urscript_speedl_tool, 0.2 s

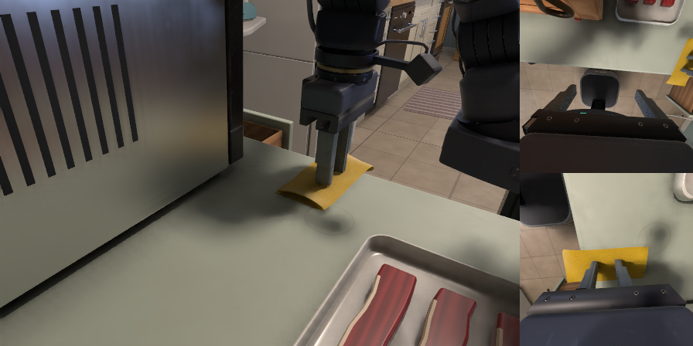R 98 235 430, 0 100 -1, -57 -1 -82, 32. L 348 76 317, 0 100 0, -83 0 57, 110. Camera 1130, 1 49 87, 100 -2 0

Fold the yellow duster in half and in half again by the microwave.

speedl(in_tool([0.000, -0.104, 0.000, 0.00, 0.00, 0.00]), a=5) # right
rq_move(181) # right
speedl(in_tool([0.000, 0.000, 0.000, 0.00, 0.00, 0.00]), a=5) # left
rq_move(0) # left
